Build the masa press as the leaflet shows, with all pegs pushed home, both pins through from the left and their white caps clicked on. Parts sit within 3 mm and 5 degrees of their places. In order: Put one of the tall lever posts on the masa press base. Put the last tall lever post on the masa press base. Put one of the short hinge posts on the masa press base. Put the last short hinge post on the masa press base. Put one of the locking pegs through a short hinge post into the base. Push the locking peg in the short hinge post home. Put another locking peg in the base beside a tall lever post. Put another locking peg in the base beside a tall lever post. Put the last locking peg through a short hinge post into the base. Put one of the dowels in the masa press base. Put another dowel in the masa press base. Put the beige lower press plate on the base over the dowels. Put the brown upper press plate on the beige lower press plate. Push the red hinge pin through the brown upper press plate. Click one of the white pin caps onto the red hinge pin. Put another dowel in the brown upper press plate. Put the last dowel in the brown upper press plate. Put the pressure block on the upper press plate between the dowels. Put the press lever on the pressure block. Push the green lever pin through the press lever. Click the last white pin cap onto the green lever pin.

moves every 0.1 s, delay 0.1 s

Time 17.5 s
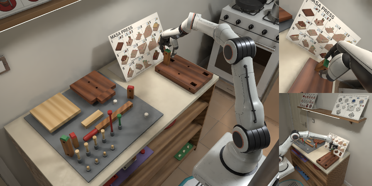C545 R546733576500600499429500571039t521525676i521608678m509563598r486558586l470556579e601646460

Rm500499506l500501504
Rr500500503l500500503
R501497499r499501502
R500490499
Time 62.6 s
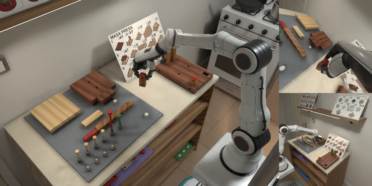C545 R513726515500600501406499534014t521543676i521594678m509564589r486560579l469560572e603629427

R548486516500507499500
R550488515500507498500
R549490516499507498500
R548493518499507499500
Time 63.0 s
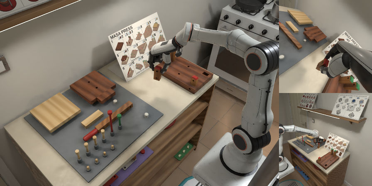C545 R534720522500600501410499543014t521543676i521594678m509564589r486560579l469560572e609627422

R549496519500506499500
R549499518500506499500
R549499518500506499500
R550498519500506498500
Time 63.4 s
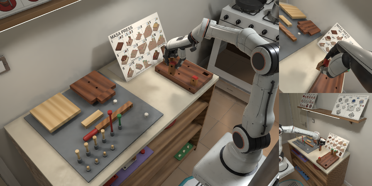C545 R554719530499600501415499552014t521543676i521594678m509564589r486560579l469560572e613627422

R549499519500506498500
R549500520500506499500
R549501520500506499500
R550501520500506499500
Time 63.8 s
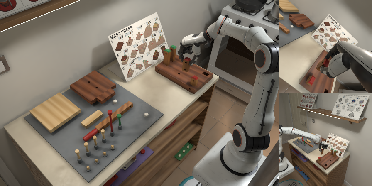C545 R575718539500600501420499559014t521543676i521594678m509564589r486560579l469560572e616627425

R548503518500506499500
R547505518500506499500
R543511517501505499500
R539517516501504499500
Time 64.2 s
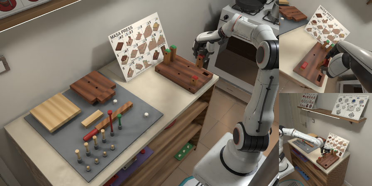C545 R596720547500600501425499566014t521543676i521594678m509564589r486560579l469560572e619629431

R527526510501502500500
R516532506
R506530502501501499500
R500522500
